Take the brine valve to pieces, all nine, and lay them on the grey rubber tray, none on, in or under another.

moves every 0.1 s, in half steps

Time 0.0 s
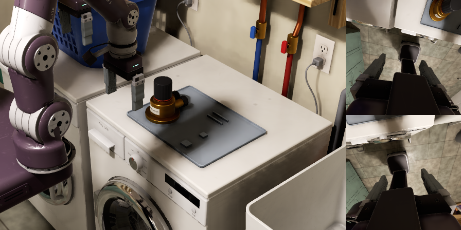C534 R473696554500600500568500427094e440595511 L433690630500600500568501427094e389599589

R498498499 L498498499
B503503499
B512512497
R499500502 L499500502 B523523495
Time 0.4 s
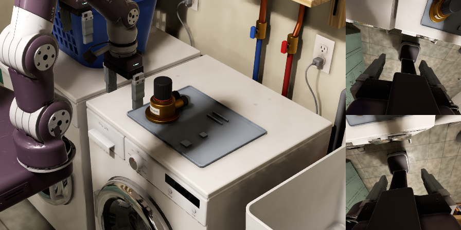C534 R473696557500600501568501427094e440595514 L434689632500600501568501427094e389599592

B532531493
B538537491
B539538490
B536535491
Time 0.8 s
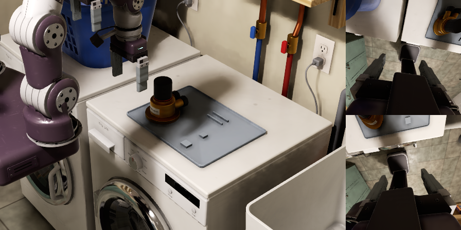C534 R475697580500600499566500425094e441595534 L438691656500600500566500425094e392599614

B529528493
B518518496
hold
hold
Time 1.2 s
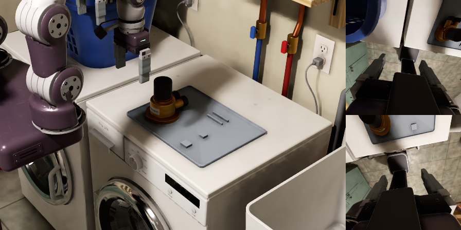C534 R476697588500600499565500424094e441595544 L439690665500600500565500424094e393598625

hold
hold
hold
hold
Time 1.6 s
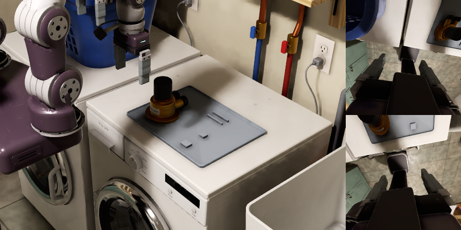C534 R476697587500600500565500424094e441595545 L439690664500600500565500424094e393599625

hold
hold
R499500497500504500500
R506504516500522500500
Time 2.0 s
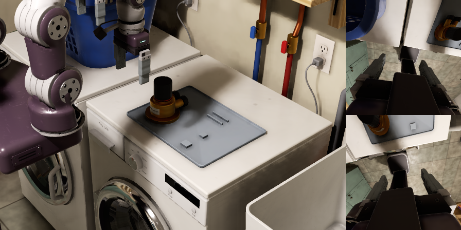C534 R476697587500600500564500423094e442596545 L439690664500600500565500424094e393599625

R516510538500544500500
R522514557500564500500
R528518568500578500500
R530520573501586498500
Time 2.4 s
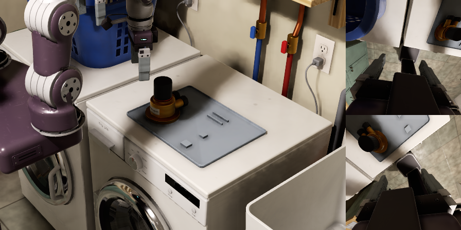C534 R482700600499600499517499402094e449598555 L439690664500600500565501424094e393599625

R530520573503586499500
R528518572503588499500
R529518571503588499500
R528520568503588499500
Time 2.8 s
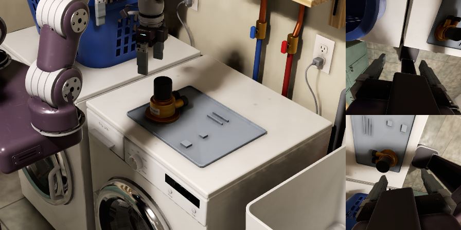C534 R489705615499600499453499412094e456605568 L439690664500600501565501424094e393599625

R527520565501586498500
R524520557501586498500
R521522551503586497500
R519530546503580497500
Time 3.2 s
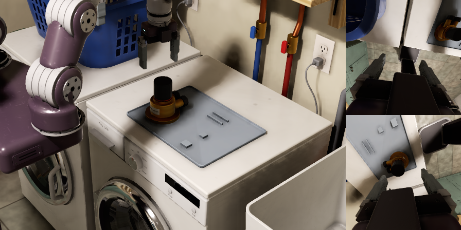C534 R493709626499600500413499451094e462613578 L439690664500600500565501424094e393599625

R517536541501574498500
R510534527501558498500
R505526513503540499500
R501512503503520499500
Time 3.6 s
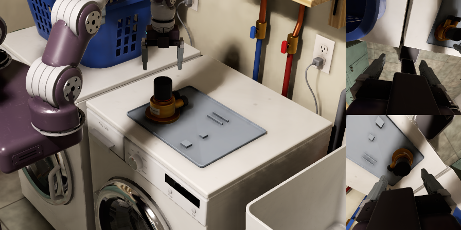C534 R496716633500600500400500493094e465619585 L439690664500600500565500424094e393599625

R499502497
R499498497
hold
hold
hold
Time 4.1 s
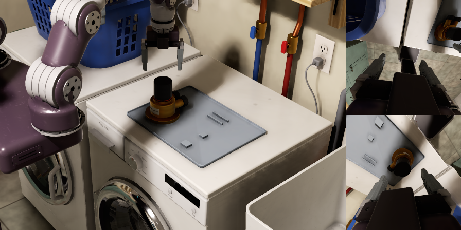C534 R496717633500600500400500495094e465619585 L439690664500600500565500424094e393599625

hold
R497496497
hold
R499498497
hold
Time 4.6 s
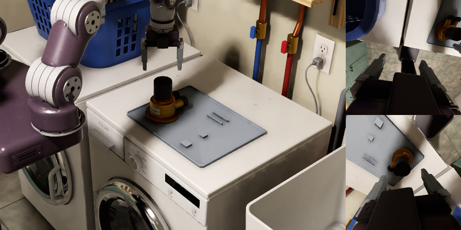C534 R496717633500600500400500495094e465619585 L439690664500600500565500424094e393599625

hold
R500516500
R500536500
R500554500
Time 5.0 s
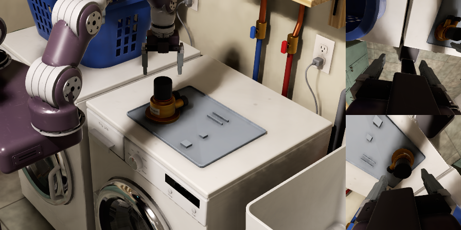C534 R496722633500600500400500495094e466621586 L439690664500600500565500424094e393599625

R500564500
R500566500
R500560500
R500546500
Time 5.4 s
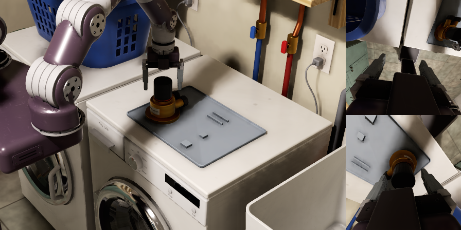C534 R496736633500600500400500495094e469629591 L439690664500600500565500424094e393599625

R500530500
R501514498
hold
hold
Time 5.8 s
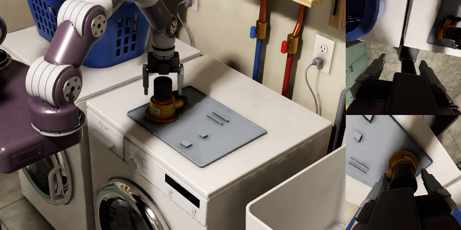C534 R496739633500600500400500495094e470632592 L439690664500600500565500424094e393599625

R498496499500500500460
R498498499500500500460
R498498499500500500460
R499498497500500500460
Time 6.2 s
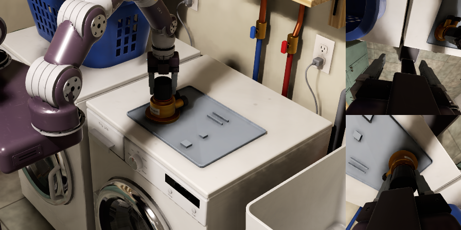C534 R496739634500600500400500495057e470632592 L439690664500600500565500424094e393599625

R499498497500500500490
R499498497500500500490
R499498497500492500490
R499498497500454500500
R498498499500412500500
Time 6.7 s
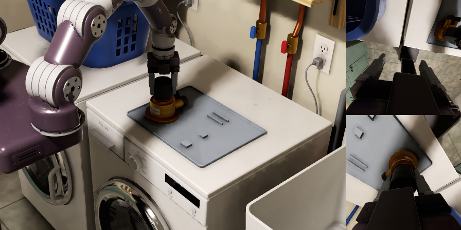C534 R496739633500600500401500489057e470632592 L439690664500600500565500424094e393599625

R498498499500392500500
R498498499500390500500
R498498499500390500500
R500498500500388500500
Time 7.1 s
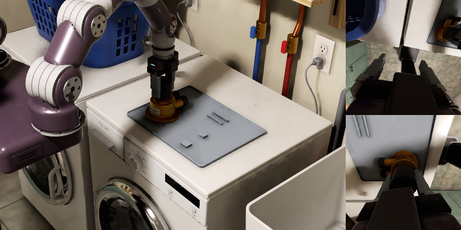C534 R496739634500600500438500421057e470632592 L439690664500600500565500424094e393599625

R500498500500388500500
R500498500500388500500
R500498500500390500500
R500498500500390500500
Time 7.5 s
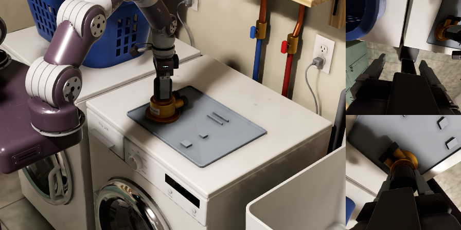C534 R496739634500600500517500401057e470632592 L439690664500600500565500424094e393599625

R500498500500388500500
R500498500500388500500
R500498500500388500500
R500498500500390500500
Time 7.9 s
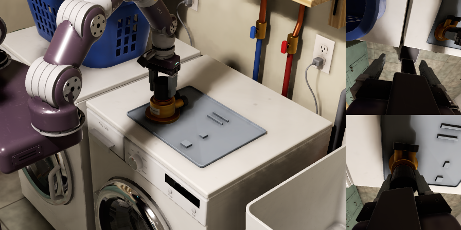C534 R496739634500600500590500456057e470632592 L439690664500600500565500424094e393599625

R500498500500390500500
R500498500500388500500
R500498500500388500500
R500498500500388500500
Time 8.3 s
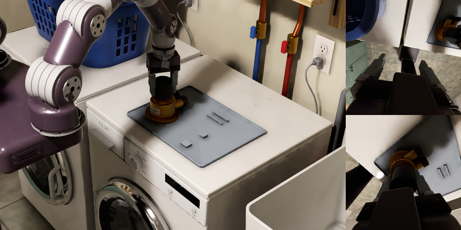C534 R496739634500600500593500537057e470632592 L439690664500600500565500424094e393599625

R500498500500390500500
R500498500500390500500
R500498500500388500500
R500498500500388500500
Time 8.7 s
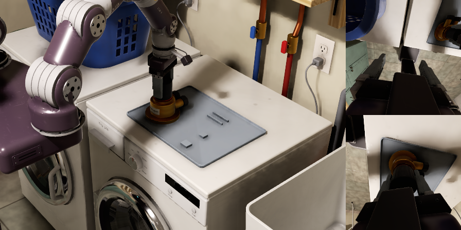C534 R496739634500600500535500594057e470632592 L439690664500600500565500424094e393599625

R500498500500388500500
R500498500500390500500
R500498500500388500500
R500498500500398500500
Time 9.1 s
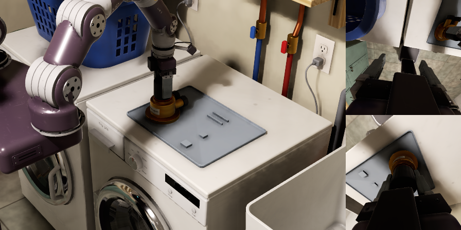C534 R496738634500600500463500593057e470632592 L439690664500600500565500424094e393599625

R500498500500436500500
R500498500500476500500
hold
hold
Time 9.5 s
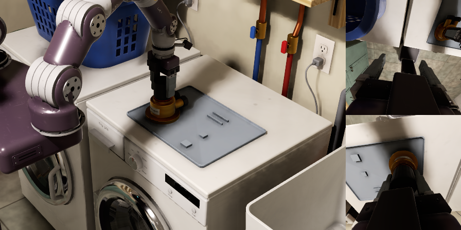C534 R496738634500600500430500572057e470632592 L439690664500600500565500424094e393599625

R500498500500502500515
R500498500500502500510
R498498499500500500500
hold
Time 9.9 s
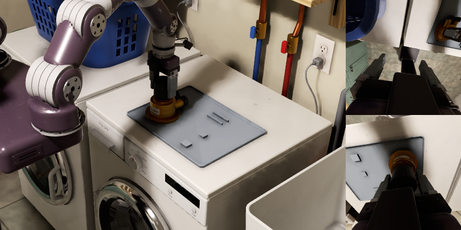C534 R496739634500600500431500572067e470632592 L439690664500600500565500424094e393599625

R499498497500508500500
R499498497500548500500
R499498497500588500500
R499498497500608500500
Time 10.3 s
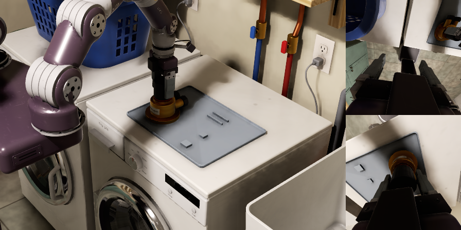C534 R496738634500600500458500591067e470632592 L439690664500600500565500424094e393599625

R499498497500612500500
R498498499500612500500
R498498499500612500500
R499498497500612500500
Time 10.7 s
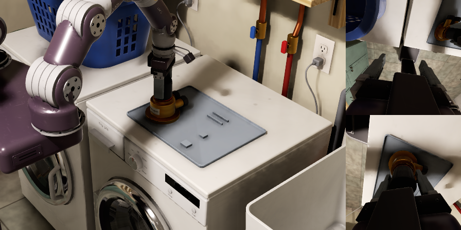C534 R496738634500600500529500596067e469632592 L439690664500600500565500424094e393599625

R499498497500612500500
R499500497498612499500
R498500499498610499500
R498498499500610500500
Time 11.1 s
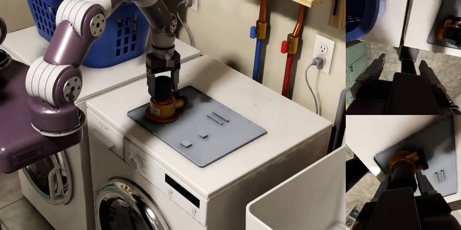C534 R496738634500600499595500532067e469632592 L439690664500600500565500424094e393599625

R499498497500610500500
R499498497500610500500
R499500497500612500500e505496504 Le502502501
R499498497500612500500
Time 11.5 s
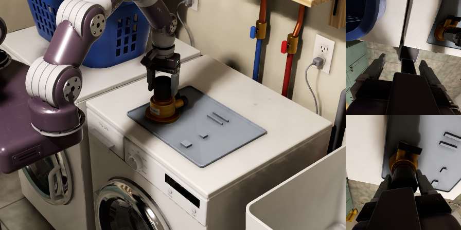C534 R496738634500600499587500451067e470632592 L439690664500600500565500424094e393599625

R499498497500610500500
R499498497500610500500
R499498497501610498500
R498498499501612498500
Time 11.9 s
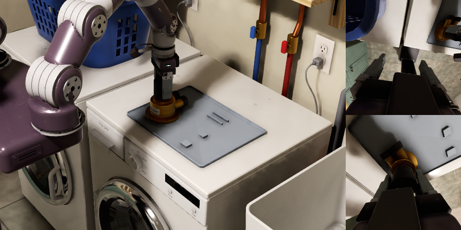C534 R497738634500600499522499402067e470632592 L439690664500600500565500424094e393599625

R498498499502610501500
R500498500502610501500
R501498498500604500500
R499498497500566500500
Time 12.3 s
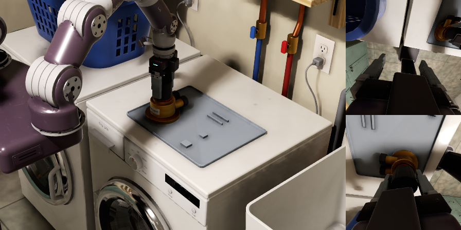C534 R497738634499600500445500417067e470632592 L439690664500600500565500424094e393599625

hold
hold
R498498499500500500460
R498498499500500500460
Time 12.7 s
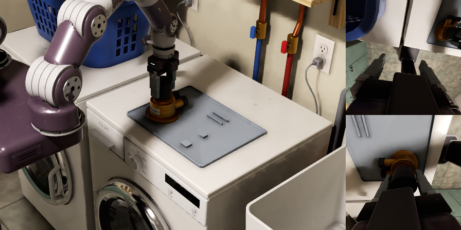C534 R496738634499600500436500423065e470631592 L439690664500600500565500424094e393599625

R500498500501500498460
R500498500501500498490
R500498500500492500490
R500498500500454500490
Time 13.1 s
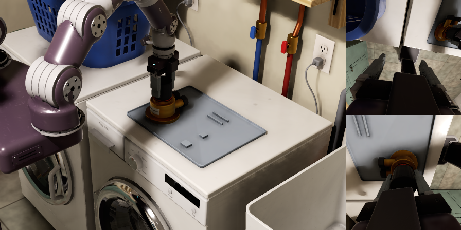C534 R496738634499600500438500422057e470632592 L439690664500600500565500424094e393599625

R500498500500412500500
R500498500500390500500
R500498500500388500500
R500498500500388500500
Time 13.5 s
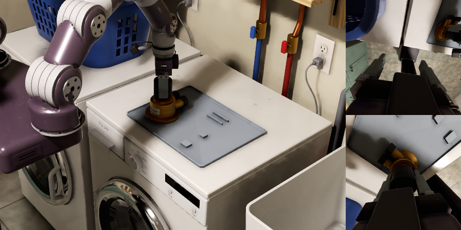C534 R496738634499600500505500400057e470632592 L439690664500600500565500424094e393599625

R500498500500386500500
R500498500500386500500
R500498500500388500500
R500498500500388500500
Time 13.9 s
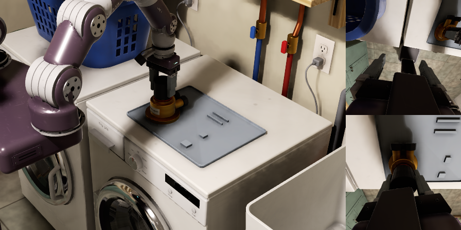C534 R496738634500600499578500437057e470632592 L439690664500600500565500424094e393599625

R500498500500388500500
R500498500500388500500
R499498502500386500500
R499498502500388500500
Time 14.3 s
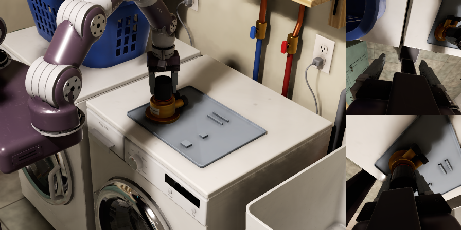C534 R496738634500600499599500516057e469632592 L439690664500600500565500424094e393599625

R499500502500386500500
R499498502500388500500
R498498499500386500500
R498498499500386500500
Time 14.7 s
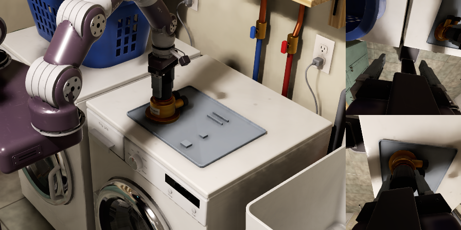C534 R496738634501600500544500590057e469631592 L439690664500600500565500424094e393599625

R498498499500388500500
R498498499500390500500
R498498499500390500500
R498498499500390500500
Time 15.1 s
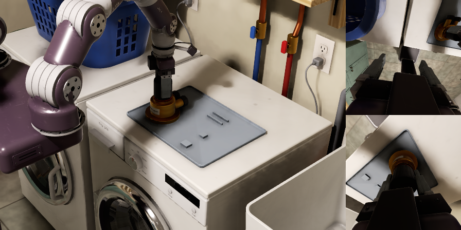C534 R496738634501600500463500593057e469631592 L439690664500600500565500424094e393599625

R498498499500396500500
R498498499500436500500
R498500499500476500500
hold
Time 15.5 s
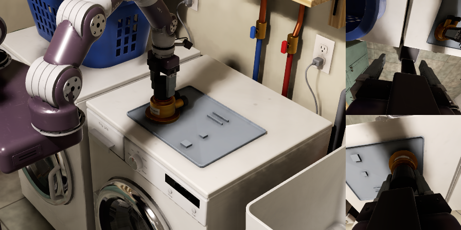C534 R496738634500600501431500572057e469631592 L439690664500600500565500424094e393599625

hold
R498500499500500500514
R498500499500500500510
hold
hold
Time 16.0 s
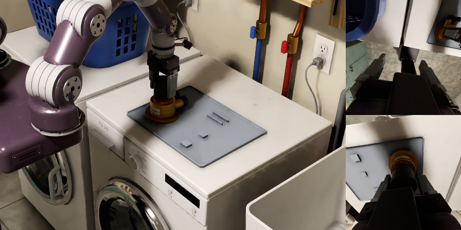C534 R496738634500600501431500572067e469632592 L439690664500600500565500424094e393599625

R499496497500524500500
R499498497500568500500
R499498497500600500500
R499498497500612500500
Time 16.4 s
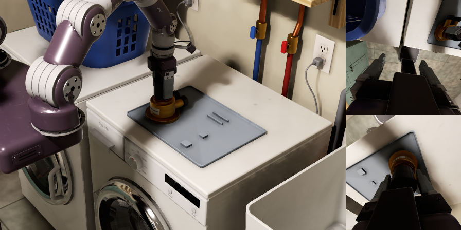C534 R496738634500600500458500591067e469632592 L439690664500600500565500424094e393599625

R501498498500614500500
R499498497500610500500
R498498499500610500500
R498498499500610500500
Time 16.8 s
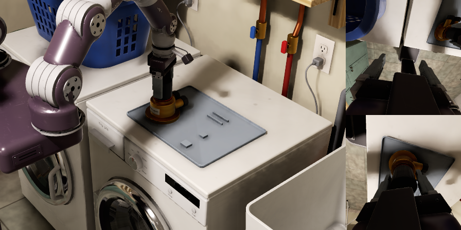C534 R496738634500600500549500587067e469631592 L439690664500600500565500424094e393599625

R499500497500612500500
R501498498500612500500
R500498500500610500500
R498498499500610500500
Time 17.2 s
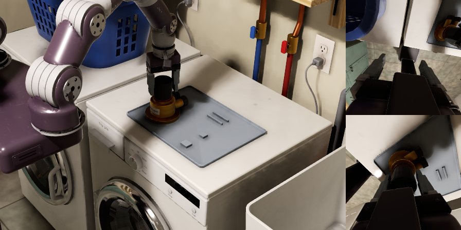C534 R496738634500600500595500532067e469632592 L439690664500600500565500424094e393599625

R499498497500612500500
R499498497500610500500
R499498497500612500500
R499498497500612500500
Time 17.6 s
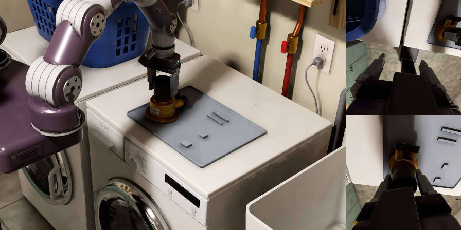C534 R496738634500600499582500442067e469632592 L439690664500600500565500424094e393599625

R499498497502610501500
R499500497502612501500
R498500499500610500500
R498498499500610500500
